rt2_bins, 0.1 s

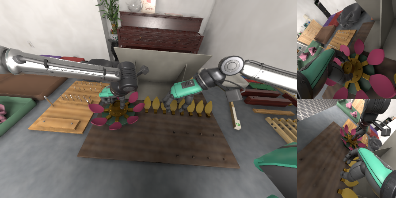R 384 -226 117, 0 0 -100, 40 91 0, 33, tips 15 23 125, 24 71 126, 6 71 125, -10 40 66, -21 40 59. L 502 -1 80, 0 0 -100, -80 -60 0, 37, tips 16 -20 124, 24 -71 125, 6 -72 125, -10 -40 61, -21 -40 55. Base. Camera 174 -27 426, 66 -25 -71, -29 -95 6

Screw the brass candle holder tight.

0 128 128 128 128 128 128 166 128 128 128 128 128 128 128 128 128 128 128 128 128 128 128 128 128 128 130 127 117 197 128 132 130 128 126 129 128 126 129 128 128 128 128 128 128 128 128 128
